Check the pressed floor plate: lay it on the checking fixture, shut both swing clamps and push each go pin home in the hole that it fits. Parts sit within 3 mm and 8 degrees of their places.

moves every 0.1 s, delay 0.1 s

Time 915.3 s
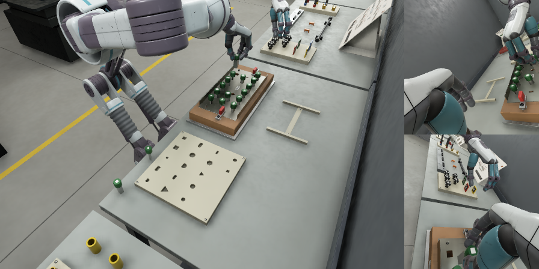C546 R537643507501600501590499543013t523540653i534575654m509573654e476560386 L589637547507591460485541590050t521477654i530407654m506407654e502618665

R507521514e518516512
R502519504e510515505
R501514500e505511501
R500510499e502508499
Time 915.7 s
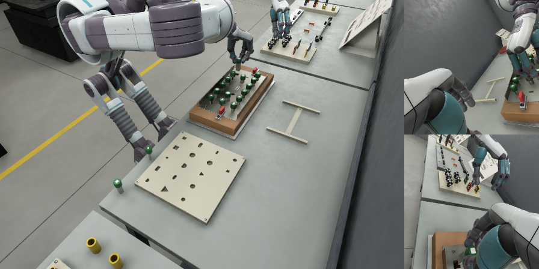C546 R540651513502600501591498542013t523540653i534575654m509573654e486566393 L589637547507591460485541590050t521477654i530407654m506407654e502618665

R499507500e501506498
R500503500e501502501
hold
hold
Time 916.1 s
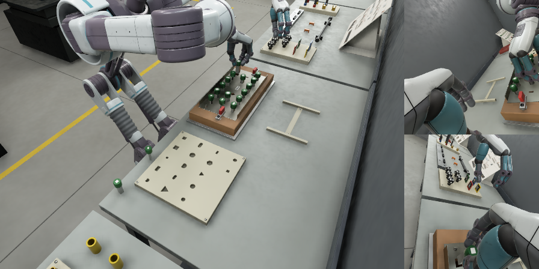C546 R540654513502600501591497542013t523540653i534575654m509573654e486568393 L589637547507591460485541590050t521477654i530407654m506407654e502618665

hold
R499500499501499501500
R498501499501498501500
R498503498
R499503499
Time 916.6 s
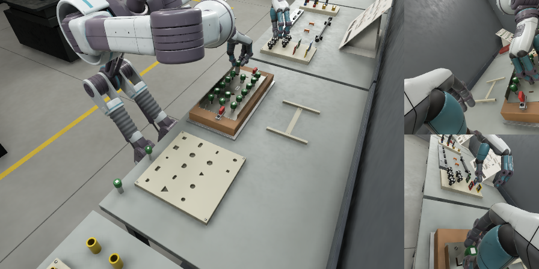C546 R539655513502600501590498543013t523540653i534575654m509573654e486569392 L589637547507591460485541590050t521477654i530407654m506407654e502618665

R500504500
R500505501
R500504500
R500503500
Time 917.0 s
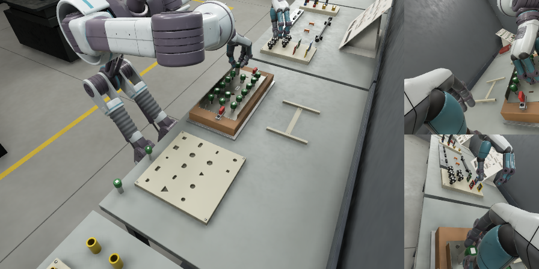C546 R539657513502600502590498543013t523540653i534575654m509573654e486570392 L589637547507591460485541590050t521477654i530407654m506407654e502618665

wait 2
R500500500
hold
Rt499515495
R500504500
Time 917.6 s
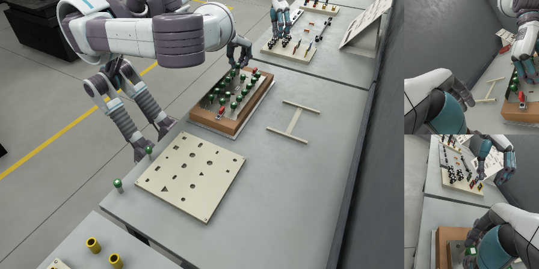C546 R539657512502600502590498543013t523540653i534575654m509573654e486571392 L589637547507591460485541590050t521477654i530407654m506407654e502618665

R499507500
R499509501
R499508501
R500506501
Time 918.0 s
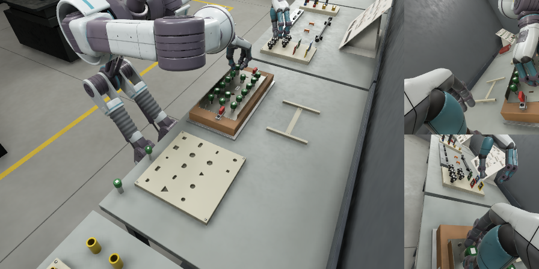C546 R539660513502600502590498543013t522540653i534575654m509573654e487573392 L589637547507591460485541590050t521477654i530407654m506407654e502618665

R499503500t500512497i499493498m500494498
R499501500t500504499i500498499m500498499
Rt500499500i500501500m500501500
hold
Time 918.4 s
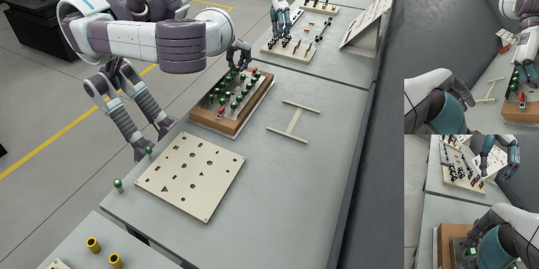C546 R539661513502600502590498543014t522540653i534575654m509574654e487575392 L588637547507591460485541590050t521477654i530407654m506407654e502618665

R500500500t500499500i499501500m500501500
Rt500499500m500501500
Rt500497500i500503500m500503500
Rt500492500i500507500m500509500
Rt500491500i500510500m500512500
Rt500495500i500507500m500509500
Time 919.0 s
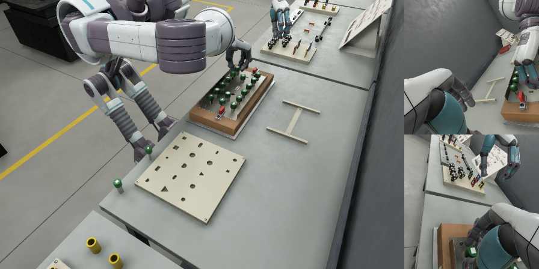C546 R539661513502600502590498543023t522536653i534579654m509579654e487575392 L588637547507591460485541590050t521477654i530407654m506407654e502618665

Ri500503500m500503500
Rm500499500
Ri500499500
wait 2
R499493500e498490501
R498484498500499500500
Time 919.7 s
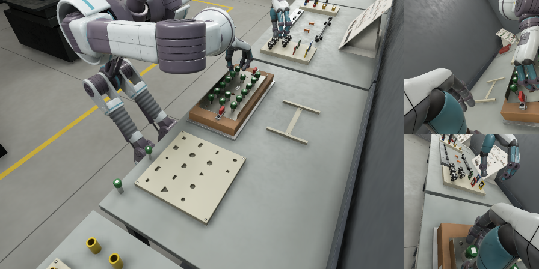C546 R539661513502600502590498543035t522530653i534585654m509586654e487575392 L588637547507591460485541590050t521477654i530407654m506407654e502618665

R494474492
R487469483500498500500
R477478468500497500500e463483470
R469491454500496501500e451491460
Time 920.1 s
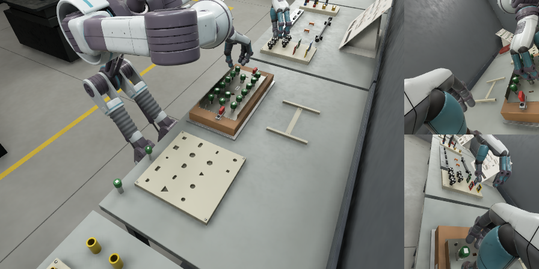C546 R536652509502600501589498545035t522531653i534585654m509586654e481567388 L589637547507591460485541590050t521477654i530407654m506407654e502618665

R465497447500495501500e441495455
R465497446500494501500e435497457
R465500448500494501500e432501460
R464502449499495501500e429503464
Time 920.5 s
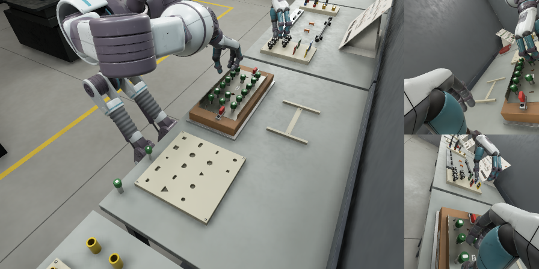C546 R522648488502600502586497551035t522531653i534585654m509586654e457564370 L588637547507591460485541590050t521477654i530407654m506407654e502618665

R465503448499495501500e426504470
R466501448499495502500e422506473
R465499446500495502500e416509479
R465498445500494502500e413514484
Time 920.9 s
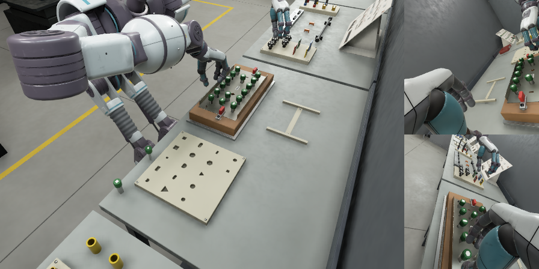C546 R507649466502600501582498558035t522531653i534585654m509586654e424567356 L589637547507591459485541590050t521477654i530407654m506407654e502618665

R465498444499494501500e414521491
R464500446499495501500e416526497
R464500448499495502500e421530502
R464499449499495502500e426531508
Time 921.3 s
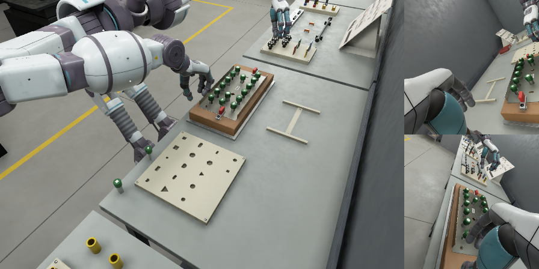C546 R492648442502600501577498564035t522531653i534585654m509586654e386576351 L588637547507591460485541590050t521477654i530407654m506407654e502618665

R464499447499495502500e429531513
R464501445500495502500e436529518
R465503446500494502500
R467505447499494502500
